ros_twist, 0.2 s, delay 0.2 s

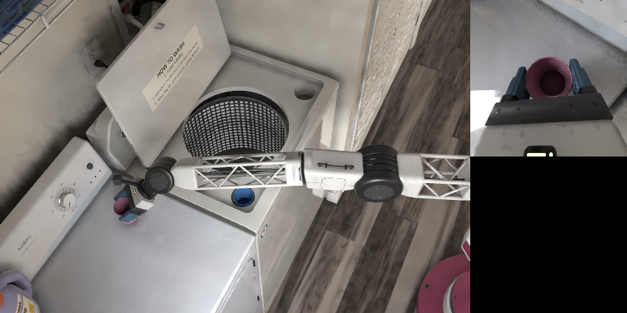R 466 1302 67, -3 82 -57, 100 4 0, 67. Camera -420 1086 1497, 55 -10 -83, -29 -95 -8

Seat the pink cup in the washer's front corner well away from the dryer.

twist: {linear: {x: -0.118, y: -0.149, z: 0.011}, angular: {x: -0.01, y: 0.02, z: 0.37}}
gripper: {position: 0.061}
